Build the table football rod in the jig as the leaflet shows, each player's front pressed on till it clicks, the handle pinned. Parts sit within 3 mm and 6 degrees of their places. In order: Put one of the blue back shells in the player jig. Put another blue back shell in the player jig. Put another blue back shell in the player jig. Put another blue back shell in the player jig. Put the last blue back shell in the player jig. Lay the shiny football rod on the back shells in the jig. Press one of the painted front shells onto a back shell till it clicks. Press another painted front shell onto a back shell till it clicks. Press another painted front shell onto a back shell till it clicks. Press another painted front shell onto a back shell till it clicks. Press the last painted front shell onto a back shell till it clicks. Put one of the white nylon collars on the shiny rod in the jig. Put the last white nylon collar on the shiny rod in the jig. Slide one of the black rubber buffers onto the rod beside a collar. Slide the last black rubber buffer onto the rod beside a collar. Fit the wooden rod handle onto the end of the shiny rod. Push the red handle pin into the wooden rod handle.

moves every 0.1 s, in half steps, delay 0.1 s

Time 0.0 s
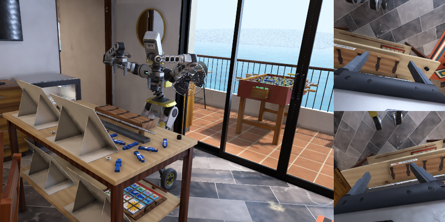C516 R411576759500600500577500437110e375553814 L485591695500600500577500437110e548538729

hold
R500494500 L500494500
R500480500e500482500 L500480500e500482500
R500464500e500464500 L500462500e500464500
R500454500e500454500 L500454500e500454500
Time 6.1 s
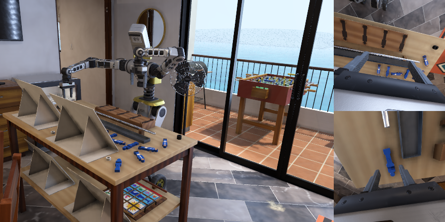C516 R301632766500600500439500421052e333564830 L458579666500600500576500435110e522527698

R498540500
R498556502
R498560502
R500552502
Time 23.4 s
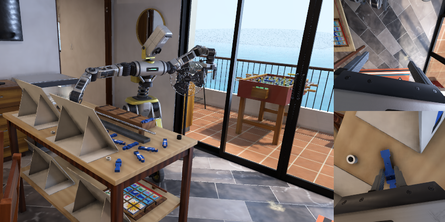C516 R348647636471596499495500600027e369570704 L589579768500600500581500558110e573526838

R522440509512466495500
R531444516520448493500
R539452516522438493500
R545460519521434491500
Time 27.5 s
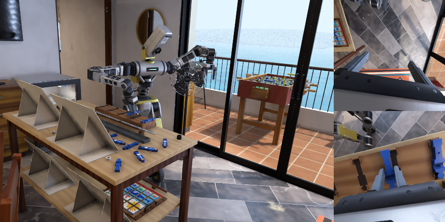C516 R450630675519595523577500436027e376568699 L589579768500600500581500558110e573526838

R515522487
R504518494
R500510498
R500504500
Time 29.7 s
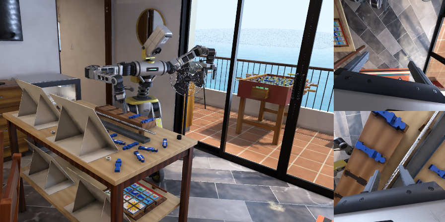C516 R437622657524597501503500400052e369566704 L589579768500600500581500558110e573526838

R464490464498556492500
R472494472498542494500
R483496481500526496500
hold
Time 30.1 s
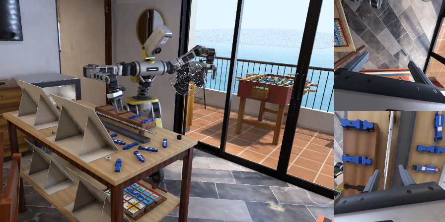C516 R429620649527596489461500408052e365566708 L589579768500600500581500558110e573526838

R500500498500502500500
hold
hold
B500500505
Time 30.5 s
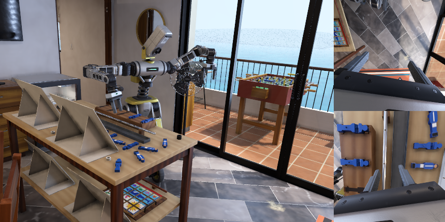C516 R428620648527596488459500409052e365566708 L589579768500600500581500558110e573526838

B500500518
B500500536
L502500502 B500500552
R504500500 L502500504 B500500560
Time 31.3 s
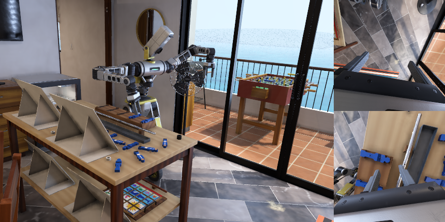C516 R464620645529596495480500402052e389566689 L593579798500600500566500575110e561526863

R498500500 B502500505
R496500500 L500500496 B506500499
B513500499
B519500500
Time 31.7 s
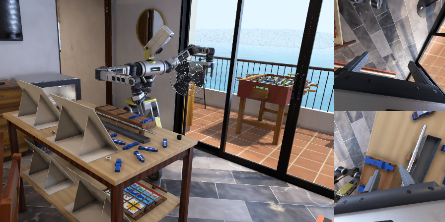C516 R470620645529596495484500401052e394566686 L594579801500600500564500577110e561526865

B525500500
B530500500
B536500500
B541500500
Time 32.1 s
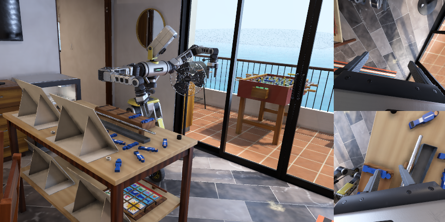C516 R477620639529596496484500401052e401566680 L601579795500600500564500577110e568526859

B546500500
B551500500
B555500500
B559500500
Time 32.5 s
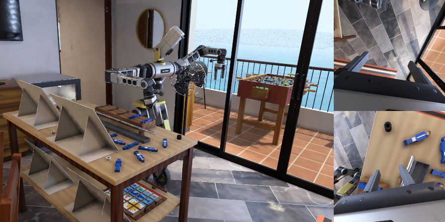C516 R494620624529596496484500401052e420566664 L619579781500600500564500577110e587526843

B563500500
B566500500
B568500500
B570500500
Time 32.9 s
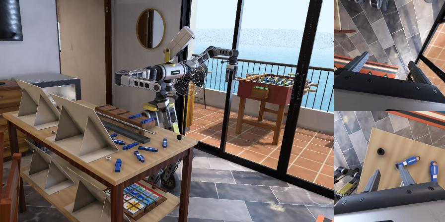C516 R516620607529596496484500401052e442566646 L640579763500600500564500577110e609526825

B572500500
B574500500
B574500500
B574500500
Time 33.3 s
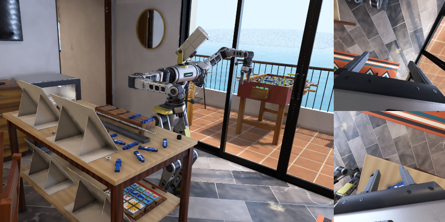C516 R540620587529596496484500401052e466566626 L664579743500600500564500577110e633526804

B574500500
B574500500
B573500500
B571500500
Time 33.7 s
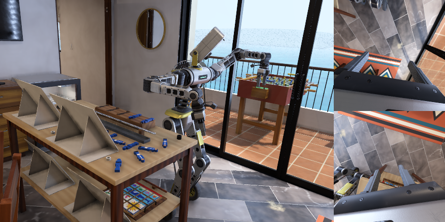C516 R561620569529596496484500401052e485566610 L685579725500600500564500577110e652526789

B568500500
B565500500
B562500500
B559500500
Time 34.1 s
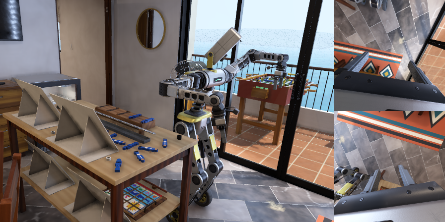C516 R584620550529596496484500401052e508566591 L708579706500600500564500577110e675526770

B555500500
B551500500
B546500500
B541500500
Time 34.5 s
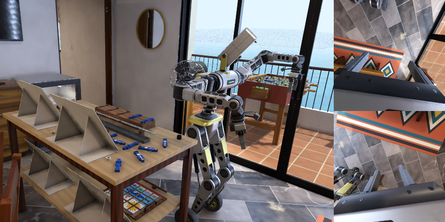C516 R605620533529596496484500401052e530566573 L729579689500600500564500577110e697526752

B536500500
B531500500
B525500500
B519500500
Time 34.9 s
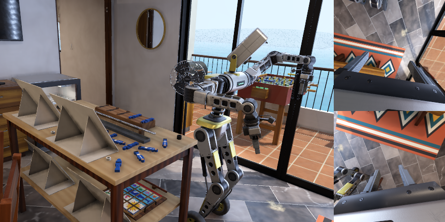C516 R615620524529596496484500401052e538566566 L739579681500600500564500577110e705526744

B512500500
B506500500
B503500498
B504500493
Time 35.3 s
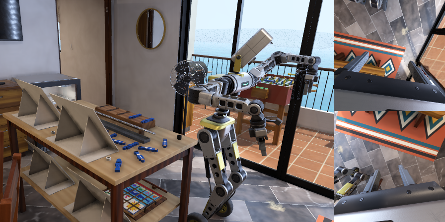C516 R620620520529596496484501401052e543566562 L744579677500600500564500577110e710526741

B508500485
B513500477
L500500498 B518499469
L500500498 B521499461
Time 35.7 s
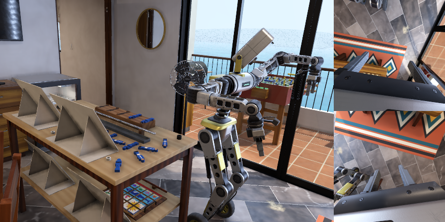C516 R615620518529596494480500402052e541566563 L746579669500600500567500574110e715526735

R498500498 L500500496 B525499454
B529499448
R498500500 B532498442
B534498436
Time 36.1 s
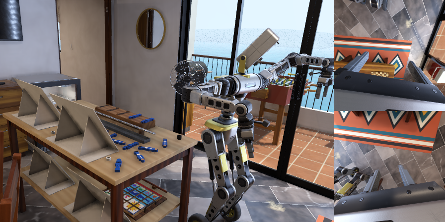C516 R602619511528596490467500406052e534566566 L751579644500600500576500565110e729526712

B537498431
B540498427
L500500498 B542497424
B543496421
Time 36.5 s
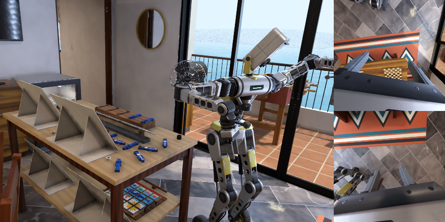C516 R577620504525596484446500416052e522566574 L753579599500600500589500545110e749526665

R498502500 B544496418
L498500500 B545497416
B546497416
R500500500 B546497417
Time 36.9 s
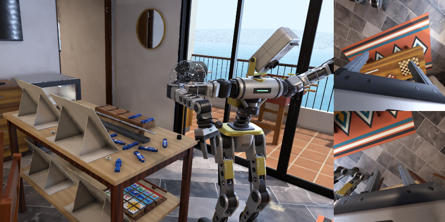C516 R552620503521596479429500429052e515566582 L744579557500600500597500525110e755526629

B545496417
B544496419
B542497421
B541497425
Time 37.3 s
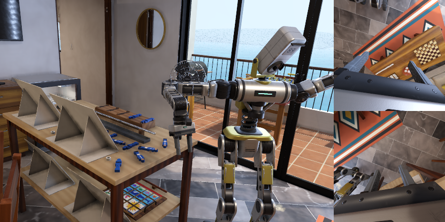C516 R525620508515596475414500449052e508566594 L724579513500600500600500501110e752526580

B539497428
B536498433
B533499438
B530499444
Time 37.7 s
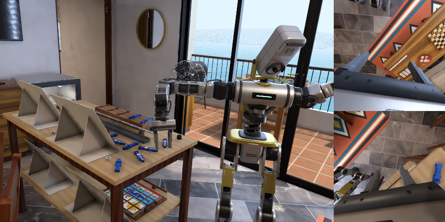C516 R500620520509596472404501471052e504566608 L695579477500600500597500477110e736526531

B527499451
R500500498 B523499458
L502500502 B520499464
B515499472
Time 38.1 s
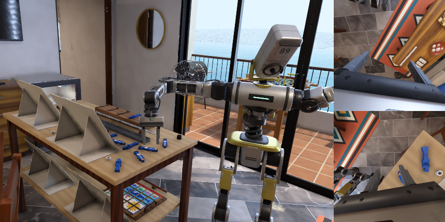C516 R488620528505596471401501484052e503566614 L676579460500600500593500464110e726526513

B511500480
B507500488
R502500498 L504498500
hold
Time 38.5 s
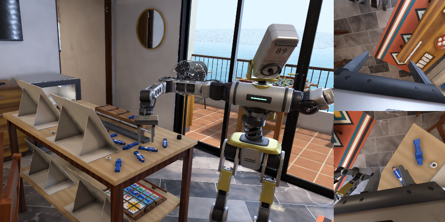C516 R483620533503596471400500490052e503566617 L666579453500600500591500458110e719526502

hold
hold
R500500500
hold
hold
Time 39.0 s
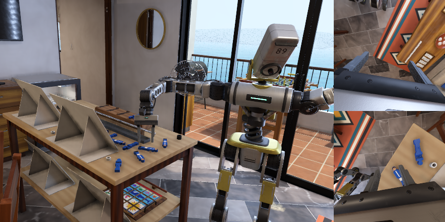C516 R483620532503596471400500490052e503566617 L666579453500600500591500458110e719526502

R478508493
R453518483
R427528474
R410534467
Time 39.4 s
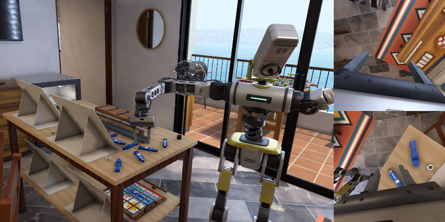C516 R476622530504596471400501490052e502566614 L666579453500600500591500458110e719526502

R404536466500498502500
R408534469
R429524476
R455516483
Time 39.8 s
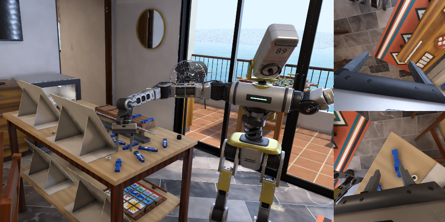C516 R457630523504596471401501489052e500570597 L666579453500600500591500458110e719526502

R476508491
hold
hold
hold
hold
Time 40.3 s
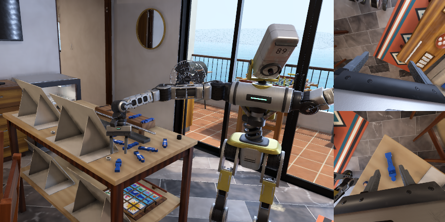C516 R452631521503596471401500489052e500571590 L666579453500600500591500458110e719526502

R498518500
R498538500
R498554500
R498558500
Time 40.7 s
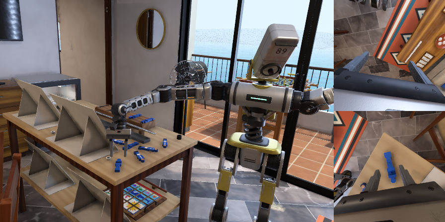C516 R452636521503596471401500489052e500573589 L666579453500600500591500458110e719526502

R498550502
R500538500
R500520500
hold
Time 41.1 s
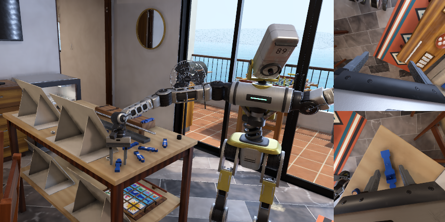C516 R452646522503596471401500489052e501577586 L666579453500600500591500458110e719526502

hold
R500500500500500500460
R500500500500500500460
R500500500500500500460
R500500500500500500490
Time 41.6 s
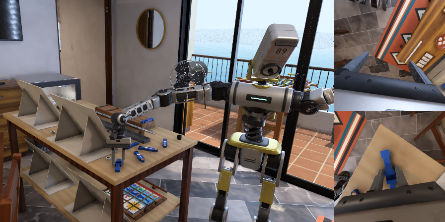C516 R452646521503596471401500489027e501578586 L666579453500600500591500458110e719526502

R500500500500500500490
R500500500500500500490
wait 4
R508476502502492502500
R520454505504482504500
R541458514508460508500
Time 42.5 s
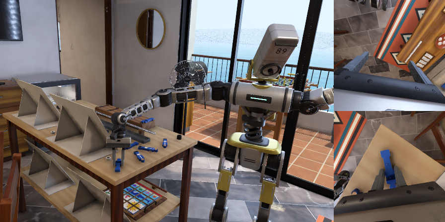C516 R453643522503596472401499485027e501575589 L666579453500600500591500458110e719526502

R563476520509440511500
R573486522512432509500
R573486522512430507500
R573486522512428507500
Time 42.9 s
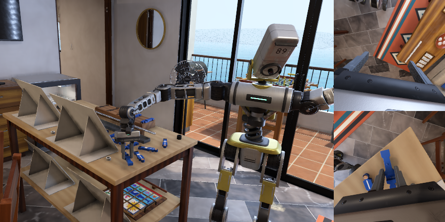C516 R464638525506598479413494451027e500572596 L666579453500600500591500458110e719526502

R573486522510428505500
R573486520510428501500
R571486520510428499500e499486510
R573486520508428498500
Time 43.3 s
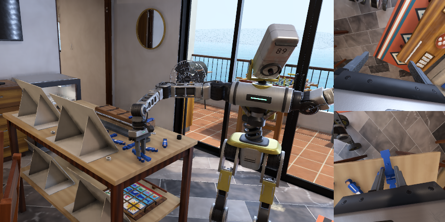C516 R480635530510599491451497413027e500571602 L666579453500600500591500458110e719526502

R573484522508428496500
R573484524508428492500
R571486522507430490500
R571486520507430488500
